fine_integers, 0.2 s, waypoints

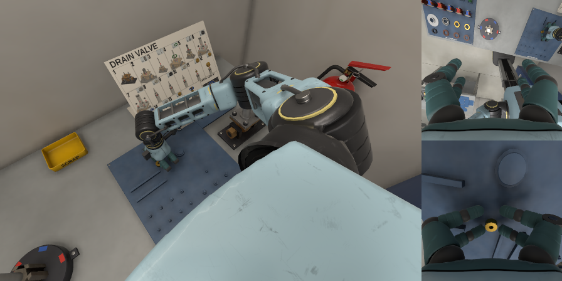R 437 -203 2, 0 0 -100, -100 3 0, 21, tips 19 -18 109, 19 18 109, -19 18 109, -19 -18 109. L 394 240 580, 0 0 -100, 0 -100 0, 100, tips 19 58 131, 19 -58 131, -19 -58 131, -19 58 131. Base. Head -52 58. Camera 96 -54 668, 32 -42 -85, -79 -61 0
43675,-20262,203,-21839,22552,29,2058,1859,-1843,10892,1857,1836,10867,-1857,1839,10894,-1857,-1822,10892,39366,24046,58028,31416,15,-34,9996,1856,5798,13090,1857,-5818,13086,-1857,-5818,13086,-1857,5801,13082,0,0,0,-9103,10098

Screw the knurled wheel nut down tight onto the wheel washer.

43692,-20260,212,-21834,22550,26,1176,1859,-1343,10892,1857,1336,10867,-1857,1339,10894,-1857,-1322,10892,39380,24059,58022,31416,9,-31,9957,1856,5820,13084,1857,-5777,13076,-1857,-5778,13076,-1857,5762,13072,-10,1,1,-9097,10096
